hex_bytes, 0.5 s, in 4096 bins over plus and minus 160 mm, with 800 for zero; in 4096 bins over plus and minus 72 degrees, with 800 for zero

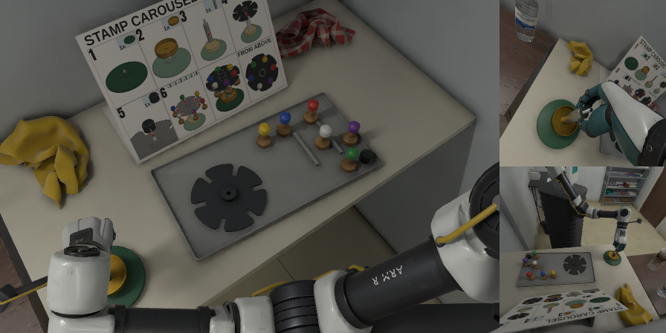R -259 763 271, -1 100 0, -37 0 93, 16, tips 8 32 123, 25 62 125, 6 63 125, -10 41 58, -22 41 53. Base. Camera 885, 1 85 52, 100 -2 0

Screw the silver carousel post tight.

8007FA8057FE8019A3FFE83A7F780B8008008008008008008048207EC7F88127DA800800800
